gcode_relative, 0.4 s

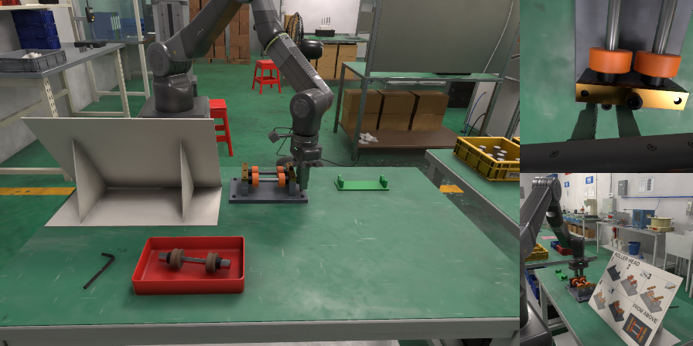R 529 385 43, 0 0 -100, -100 -7 0, 22. Base. Camera 1335 141 504, -88 13 -46, 14 99 2

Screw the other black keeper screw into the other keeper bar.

G91 G1 X0.0 Y0.0 Z0.0 A0.0 B0.0 C0.0 S0.0
